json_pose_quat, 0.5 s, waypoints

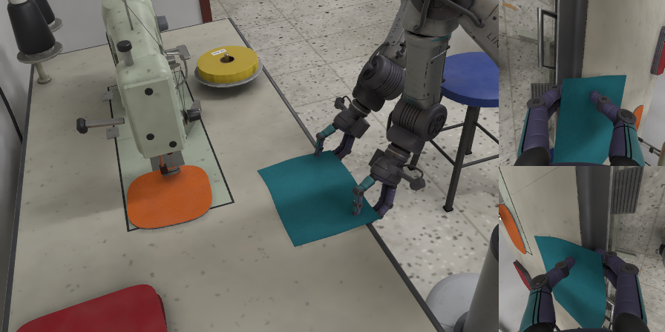R 385 102 8, 45 45 -77, -54 -55 -64, 20, tips 0 -13 96, 8 18 97, -8 18 97. L 270 217 9, 27 61 -75, 54 55 64, 22, tips 0 15 96, 8 -16 97, -8 -20 97. Camera 109 777 594, 42 -64 -64, -87 -48 -10
{"right": {"position": [0.385, 0.102, 0.008], "rotation": [0.313, -0.871, 0.355, -0.132], "gripper": 0.020, "thumb": [0.000, -0.013, 0.096], "index": [0.008, 0.018, 0.097], "middle": [-0.008, 0.018, 0.097]}, "left": {"position": [0.270, 0.217, 0.009], "rotation": [0.023, 0.316, 0.879, 0.356], "gripper": 0.022, "thumb": [0.000, 0.015, 0.096], "index": [0.008, -0.016, 0.097], "middle": [-0.008, -0.020, 0.097]}}

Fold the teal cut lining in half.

{"right": {"position": [0.384, 0.100, 0.015], "rotation": [0.316, -0.868, 0.360, -0.131], "gripper": 0.010, "thumb": [0.000, -0.002, 0.096], "index": [0.008, 0.019, 0.097], "middle": [-0.008, 0.019, 0.097]}, "left": {"position": [0.269, 0.215, 0.017], "rotation": [0.021, 0.322, 0.878, 0.354], "gripper": 0.013, "thumb": [0.000, 0.005, 0.096], "index": [0.008, -0.017, 0.097], "middle": [-0.008, -0.019, 0.097]}}
